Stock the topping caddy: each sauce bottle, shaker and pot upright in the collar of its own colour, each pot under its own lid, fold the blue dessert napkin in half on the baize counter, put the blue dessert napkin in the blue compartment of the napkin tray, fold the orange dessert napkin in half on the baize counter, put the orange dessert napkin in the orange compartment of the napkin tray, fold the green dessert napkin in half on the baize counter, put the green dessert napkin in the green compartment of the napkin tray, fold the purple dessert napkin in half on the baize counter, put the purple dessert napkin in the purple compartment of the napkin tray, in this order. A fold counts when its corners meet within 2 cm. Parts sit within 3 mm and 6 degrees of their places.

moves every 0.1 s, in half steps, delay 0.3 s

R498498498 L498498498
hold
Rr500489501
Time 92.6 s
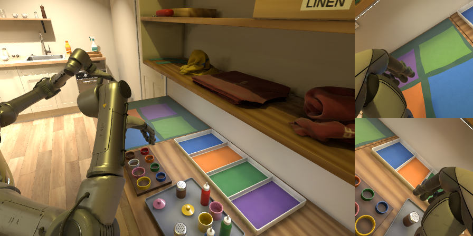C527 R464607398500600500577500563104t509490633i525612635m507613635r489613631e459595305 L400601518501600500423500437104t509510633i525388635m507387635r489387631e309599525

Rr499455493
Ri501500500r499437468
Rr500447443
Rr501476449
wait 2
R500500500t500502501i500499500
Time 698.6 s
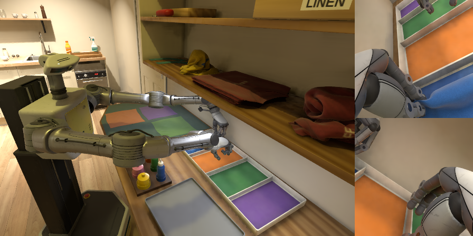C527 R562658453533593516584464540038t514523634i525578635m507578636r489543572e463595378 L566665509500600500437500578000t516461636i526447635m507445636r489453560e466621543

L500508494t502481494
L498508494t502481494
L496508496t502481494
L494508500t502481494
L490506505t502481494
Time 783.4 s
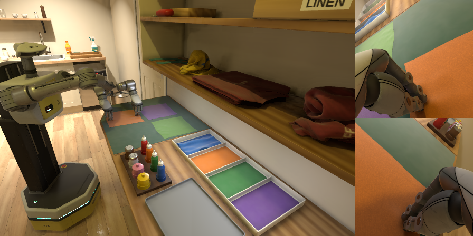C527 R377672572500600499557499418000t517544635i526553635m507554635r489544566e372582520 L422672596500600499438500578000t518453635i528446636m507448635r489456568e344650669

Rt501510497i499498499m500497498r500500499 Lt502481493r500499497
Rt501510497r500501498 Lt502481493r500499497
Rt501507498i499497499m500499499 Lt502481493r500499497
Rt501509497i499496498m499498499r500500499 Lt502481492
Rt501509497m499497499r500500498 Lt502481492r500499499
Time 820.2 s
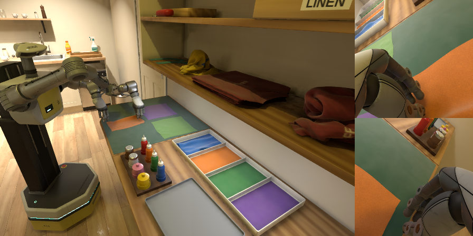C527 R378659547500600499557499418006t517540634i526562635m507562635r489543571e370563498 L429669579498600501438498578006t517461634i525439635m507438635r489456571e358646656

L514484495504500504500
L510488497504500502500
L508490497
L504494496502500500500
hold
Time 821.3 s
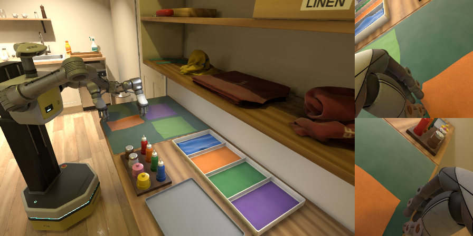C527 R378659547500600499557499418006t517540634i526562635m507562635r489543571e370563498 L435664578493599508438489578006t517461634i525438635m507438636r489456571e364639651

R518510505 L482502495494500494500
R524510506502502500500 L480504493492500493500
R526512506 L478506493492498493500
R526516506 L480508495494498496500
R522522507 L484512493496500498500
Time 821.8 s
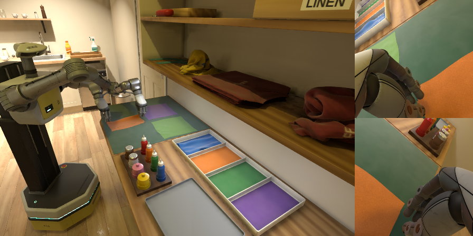C527 R382661548500600499557499418006t517540634i526562635m507562635r489543571e371566499 L432665577497600504438495578006t517461634i525438635m507438636r489456571e360643654

R520526505 L488516495
R516526503 L490518495
R510524501 L492516497
R502522500 L494514496
R498518498 L496510498
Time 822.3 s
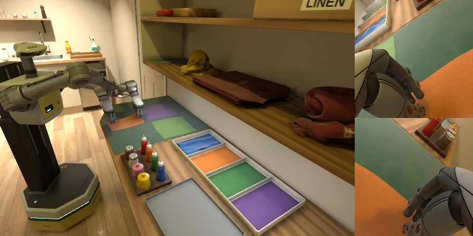C527 R388667550499600500556500417006t517540634i526562635m507562635r489543571e373571500 L428668576500600499437500578006t517461634i525438635m507438636r489456571e357648656

R498512496 L498506498
hold
hold
hold
hold
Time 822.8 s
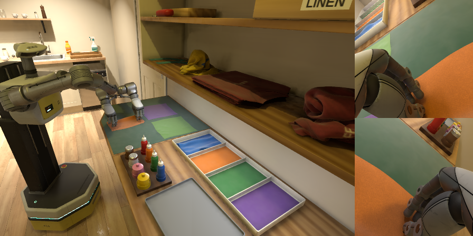C527 R389672550500600500556500417006t517540634i526562635m507562635r489543571e374574501 L427672576500600499438500578006t517461634i525438635m507438636r489456571e356649656

R498500498 L498500498
L498502498
R498502498 L498502498
L498502500
R498502498 L498502500
L498502498
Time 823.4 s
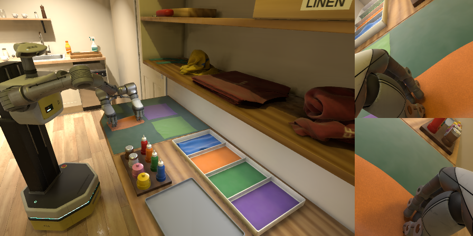C527 R389672550500600500556500417006t517540634i526562635m507562635r489543571e374574501 L427672576500600499438500578006t517461634i525438635m507438636r489456571e356650656

R500502494 L500502494
R501502490 L499502490
R503502486 L501502488
R503500482 L501502486t500499500i500500501
R503502482 L503502484
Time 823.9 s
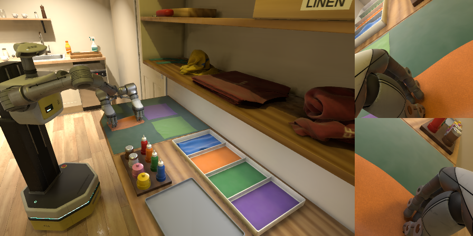C527 R390673549500600500556500417005t517540634i525561635m507561635r489543571e374574501 L428673575500600499438501578006t517461634i525438635m507439635r489456571e356650655

R503502482t500500501 L503502484
R505502482 L501502486t500498499
R505502482m500502501 L501500486m501499500
R503502482i500501501m500501501 L501500486t500498499i501497500
R503502484t501503499 L501502486i501497501
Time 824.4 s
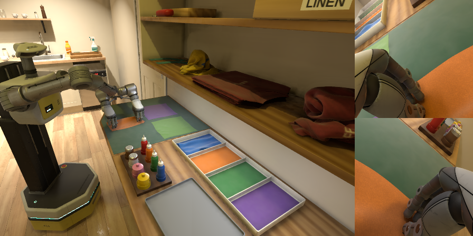C527 R391673545500600500556500417007t516537635i525561635m507561635r489543571e375574497 L429673572500600499438500578006t517462635i525440635m507439635r489456571e357650653

R501502486t501504499 L501500488t500500501i501496501m500499500
R501502490 L499500492t500501501
R500500494i500501500 Li501496501
Rt500502499m500501500 Li501496501m499500500
Li501496501
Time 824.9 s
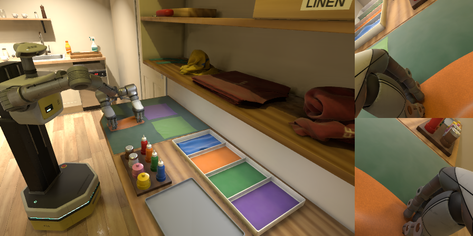C527 R392673542500600500556500417005t517540635i525561636m507561635r489543571e375573494 L429673570500600499437500578005t517460635i525440635m507438635r489456571e359650651

Rt500500499i501501500
Rt500498500 L498502496i501496501
Ri501502500
hold
Lt500501499
R500500496
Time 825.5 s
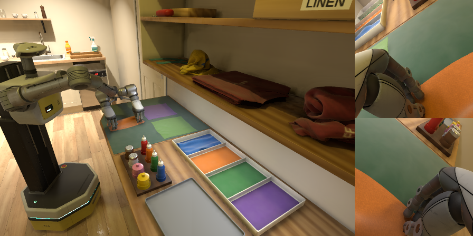C527 R392673542500600500556500417006t517540634i526562635m507562635r489543571e375573494 L429673570500600499437501578006t517461635i526438635m506438635r489456571e359650651

Rt500502500i499500500m500499500
R502502494t500506498i499497499m500497498r500501498 L498500498i500498501
R504502494t501510497i499496499m500495498r500500497 Lt500494499i499502500m500502499r500500499
R503500492t500507498r500500497 Lt501488497i499505499m500505498r500500497
R502500494t500504499m500498500r500500497 Lt501484495i499507497m500507497
R500500496t499493502i501504501m500505502r500500503 L498502498t499504501i500498500m500498501r500500501
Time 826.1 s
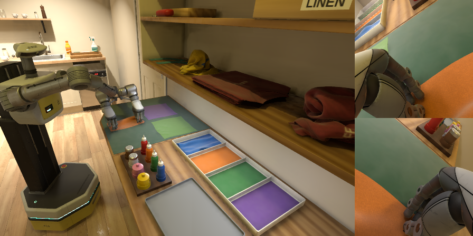C527 R393673541500600500556500417000t518545632i525559634m507559634r489544570e375573494 L429673570500600499437501578006t517460634i525439635m506438635r489456571e359650651

Ri501504502m500505502 Lt498508503i501496501
Rt499494502i501505502
Rt499496501i501505502 Lt499504501i501496502
Rt499497501m500502501 Lt499504501
Ri501505502m500502501 Lt499505501i501496502
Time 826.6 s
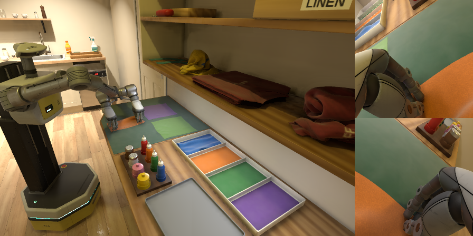C527 R393673541500600500556500417003t517541634i525560635m507561635r489543572e375573493 L429673569500600499437501578002t517457634i525440635m506439635r489456571e359650651

Ri501505502 Lt500502500i501495501
Rt499497501i501505502m500502501 Lt500502500
Ri501506501
R500498498 L498498498i500495502
R500490498i501506501 L498490498
R494478500 L500482500502500500500
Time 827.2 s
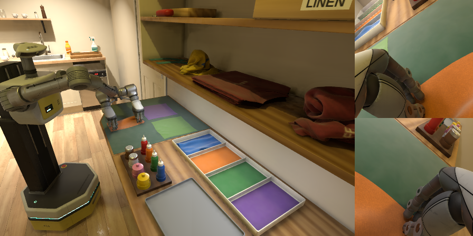C527 R393673541500600500556500417005t517539634i525560636m507562635r489543572e375573493 L429673570500600499437501578006t517461634i526439635m506438635r489456571e359650651

R486468505498498500500t500501500i500499500m500499500 L500476504t500499500
R477466510i499496499 L503474510502500502500i500502499
R465470514t500502499 L507476518504500504500i500503498
R459474515 L513480521508500505500i500503499
R457474515 L515480523508500505500
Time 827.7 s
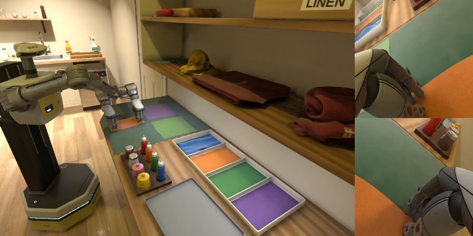C527 R392668541500600499557499418010t516538635i526565636m507562636r489543572e373569493 L430670570499600500438500578009t517462634i526435637m506438635r489456571e360648651

R459476513 L513482521506500506500
R465480510 L511482517506500504500
R470484508 L509488513
R478488503 L506490508504500502500
R486492501 L502494504
